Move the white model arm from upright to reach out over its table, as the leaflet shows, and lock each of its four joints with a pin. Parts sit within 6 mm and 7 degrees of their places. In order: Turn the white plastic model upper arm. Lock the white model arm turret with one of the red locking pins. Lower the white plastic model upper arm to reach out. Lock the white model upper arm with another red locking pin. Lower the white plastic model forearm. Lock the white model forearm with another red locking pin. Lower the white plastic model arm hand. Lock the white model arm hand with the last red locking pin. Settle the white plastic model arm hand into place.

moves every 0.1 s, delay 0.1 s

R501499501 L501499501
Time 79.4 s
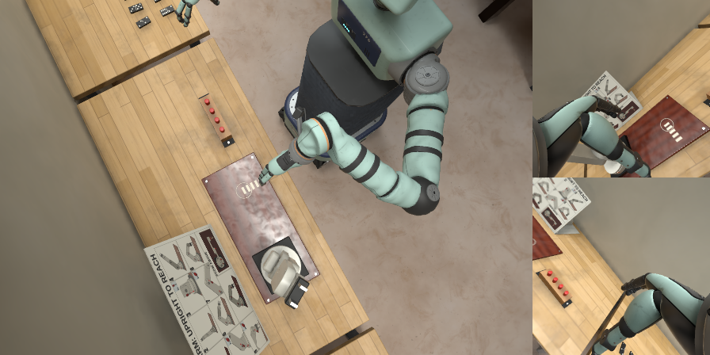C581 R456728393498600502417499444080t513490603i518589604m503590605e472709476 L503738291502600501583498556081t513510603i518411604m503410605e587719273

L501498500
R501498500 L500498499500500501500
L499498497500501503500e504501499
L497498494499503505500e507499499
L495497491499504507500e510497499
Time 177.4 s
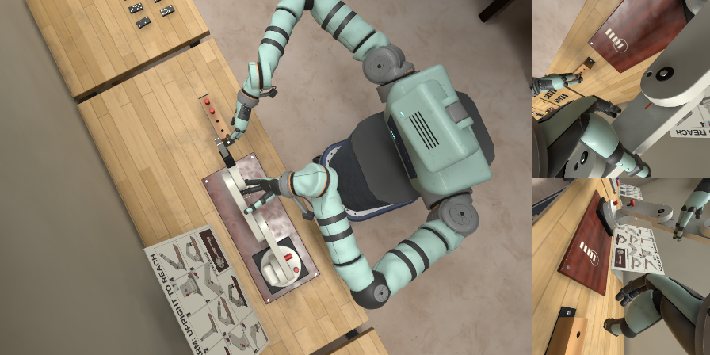C581 R468785333451587492487483402032t513517604i518562605m504562605e528749422 L482738272412498452531422446081t513510603i518411604m504410605e560731219

R486500516501505488500 L501498499
R487500516501505489500
R487501514501505489500
R488502512501505490500
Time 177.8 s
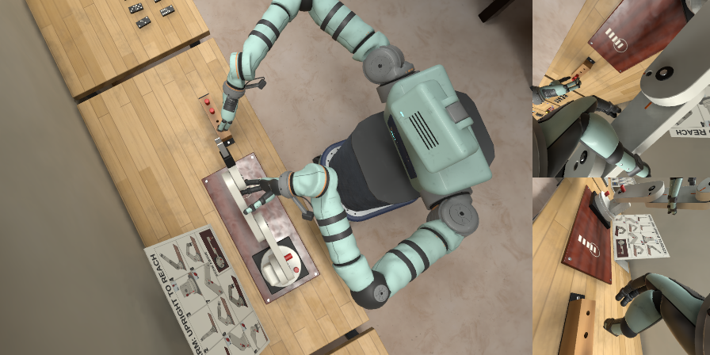C581 R463787340467594496477488403032t513517604i518562605m504562605e526748421 L482738272412498452531422446081t513510603i518411604m504410605e560731219

R488502512501505490500
R489501512501504491500
R489501512501504492500
R490501511501504492500
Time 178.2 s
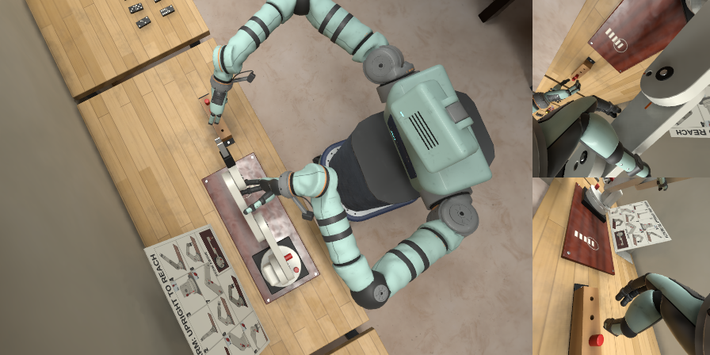C581 R457789347483598499468493405032t513517604i518562605m504562605e524749418 L482738272412498452531422446081t513510603i518411604m504410605e560731219

R492501510501504492500
R493501509501503493500
R493501508500503494500
R494500507500503495500
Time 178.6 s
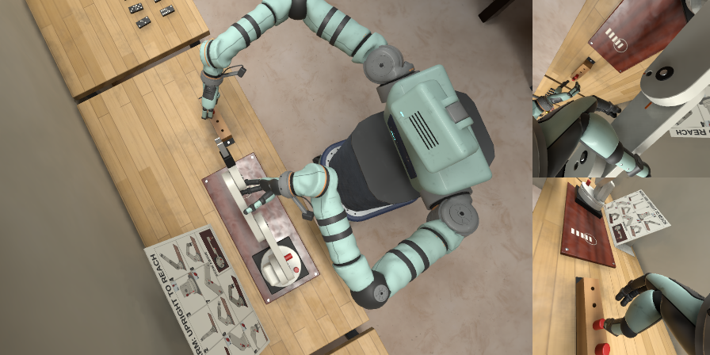C581 R454790351493600500464497407032t513517604i518562605m504562605e522750415 L482738272412498452531422446081t513510603i518411604m504410605e560731219

R495499505501502496500
R497501502
R500504500
R501507500
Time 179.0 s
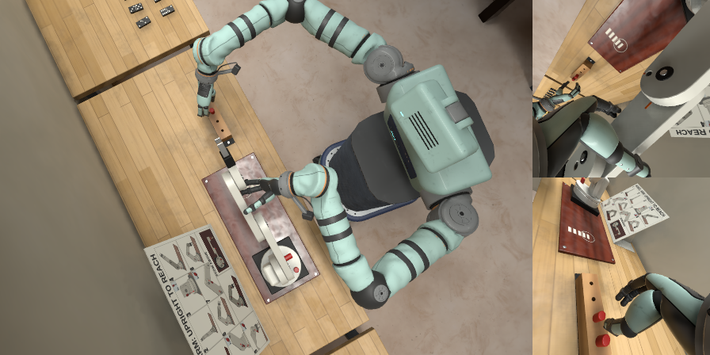C581 R452791352497600500462499407032t513517604i518562605m504562605e520751413 L482738272412498452531422446081t513510603i518411604m504410605e560731219

R501508501
R501509500e498503497
R501510499
R501510499
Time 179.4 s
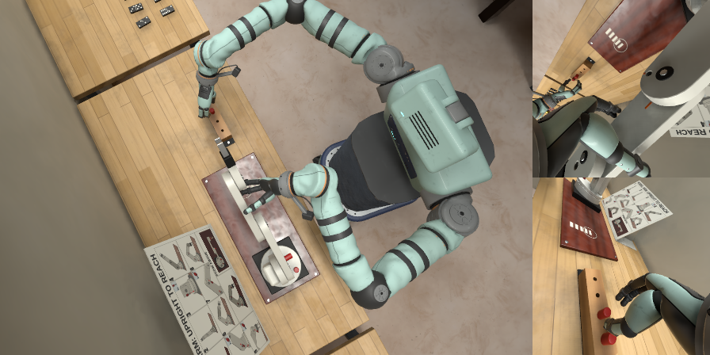C581 R452796352497600500462499407032t513517604i518562605m504562605e520752413 L482738272412498452531422446081t513510603i518411604m504410605e561730219

R502510499
R502508499
R501507499
R502506500
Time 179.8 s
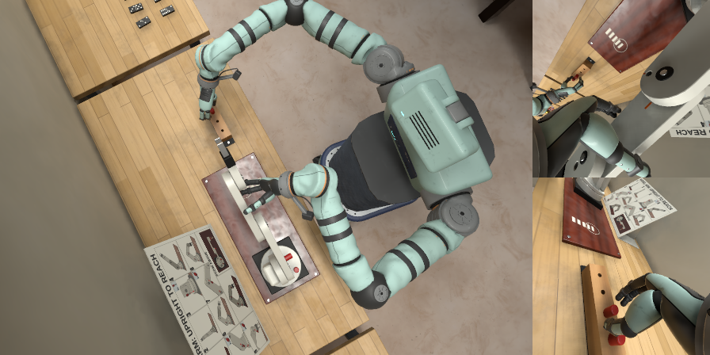C581 R452801352496600500462499407032t513517604i518562605m504562605e520755413 L482738272412498452531422446081t513510603i518411604m504410605e561730219

R502504501
R501501500
hold
hold
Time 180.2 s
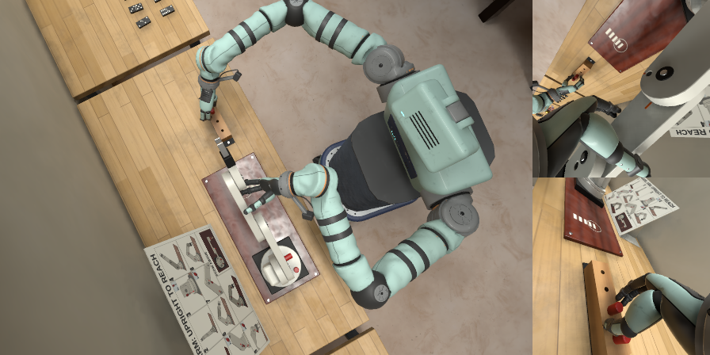C581 R452803352496600501462499407032t513517604i518562605m504562605e521755413 L482738272412498452531422446081t513510603i518411604m504410605e561730219

hold
hold
R502498499 L502499499
R502498498 L502499498
R502498498
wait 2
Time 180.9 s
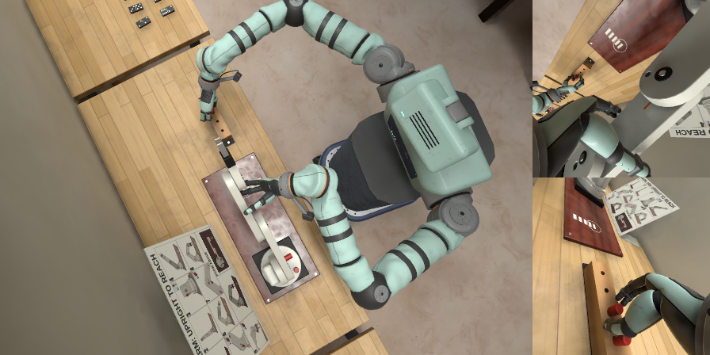C581 R453803352496600500462499407032t513517604i518562605m504562605e520755413 L482738272412498452531422446081t513510603i518411604m504410605e561731218

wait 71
L502499499t500493501i500502500m500503500
Lt500490501i500505501m500506500
L502499499t500491501i500506501
Lt500493500i500507500m500506500
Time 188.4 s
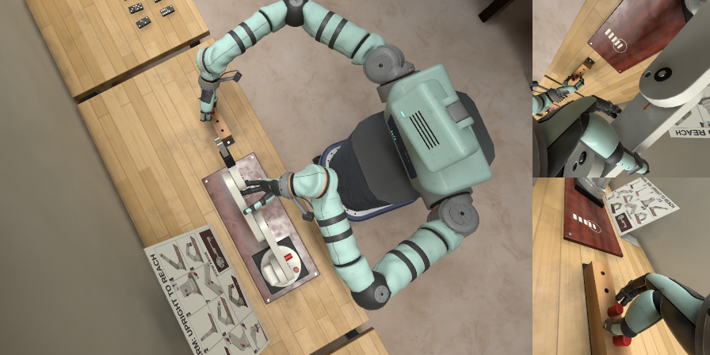C581 R453803352496600500462499407032t513517604i518562605m504562605e520755413 L482738272412498452531422446076t513503604i518415605m504414605e561731218

Lt500493500m500506500
Lt500493500i500505500m500506500
Lt500499500i500506500m500506500
Li500506500m500505500
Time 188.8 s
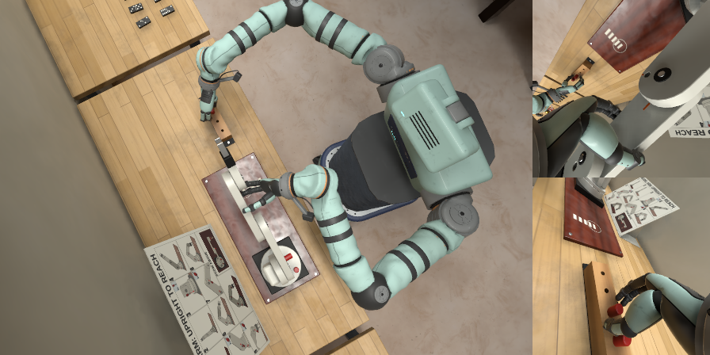C581 R453803352496600501462499407032t513517604i518562605m504562605e520755413 L482738271412498452531422446062t513498604i518423605m504422605e561731218

Li500506500m500505500
Li500500501m500505500
Li500499500m500505500
Lt500490501i500506500m500501500
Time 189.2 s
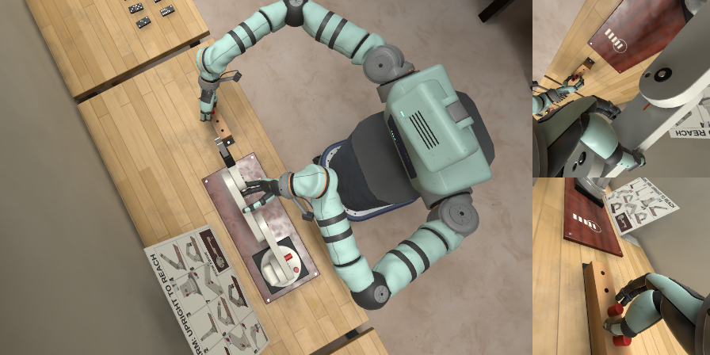C581 R453803352496600500462499407032t513517604i518562605m504562605e520755413 L482738272412498452531422446059t513498604i518426605m504426605e561731218

Lt501476499i500515499m500506500
Lt502465495i499522498m500511499
Lt502463493i499524497m500513498
Li499525497
L502499500499500500500
L501500501498500499500
L501501501497500498500
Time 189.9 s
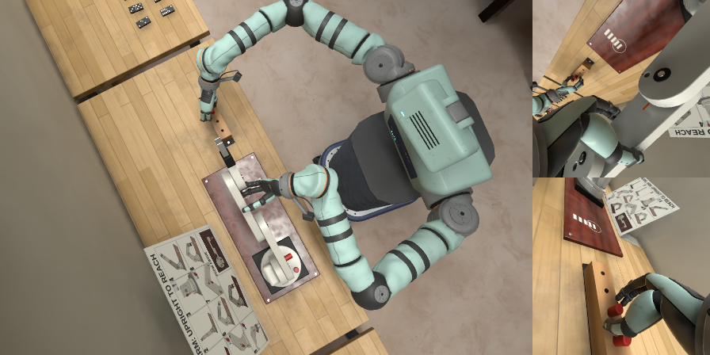C581 R453803352496600501462499407032t513517604i518562605m504562605e520755413 L482739272412498452531421447057t513496605i517427605m504426605e561730219

L501502501496500498500
L501502502495500497500
L501503502495500497500
L500504502494500497500
